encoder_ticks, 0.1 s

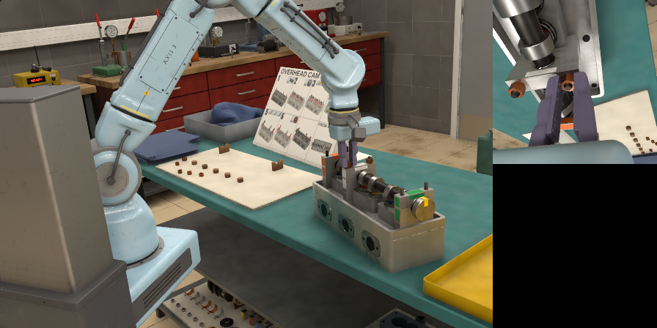R joints 48 31 -5 104 -10 51 -111, 370 -392 165, 1 -1 -100, -68 74 -1, 12. Torso joints 503. Base. Camera -688 -627 535, 87 39 -32, 38 -92 -9
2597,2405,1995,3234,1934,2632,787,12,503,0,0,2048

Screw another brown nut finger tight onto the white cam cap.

2565,2408,1954,3232,1963,2635,916,0,503,0,0,2048
